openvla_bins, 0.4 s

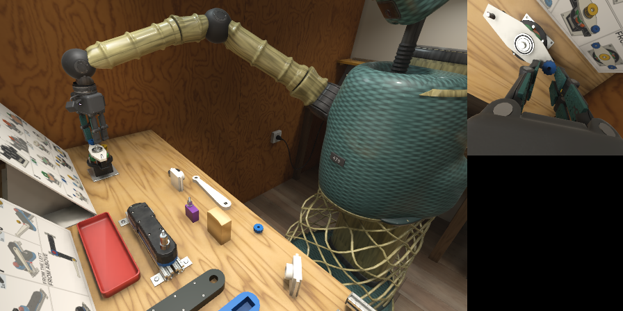R -469 -69 840, -6 87 50, -90 -26 34, 30. Base. Camera 485, 4 -87 -49

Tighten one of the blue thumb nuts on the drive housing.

113 138 111 128 128 128 67 128 128 128
